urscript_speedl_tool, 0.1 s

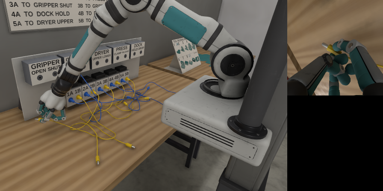R -399 528 751, -50 86 -7, 77 41 -49, 29, tips 0 29 98, 9 -7 145, 16 22 108, -10 7 145, 14 5 119. Base. Camera 593, 4 45 89, 100 -9 0

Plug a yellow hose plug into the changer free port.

speedl(in_tool([-0.004, -0.008, -0.023, 0.00, 0.00, 0.00]), a=5)
rq_move(232)
set_thumb([0.000, 0.000, 0.000])
set_index([0.000, 0.000, 0.000])
set_middle([0.000, 0.000, 0.000])
set_ring([0.000, 0.000, 0.000])
set_little([0.000, 0.000, 0.000])
set_base([0.000, 0.000, 0.00])
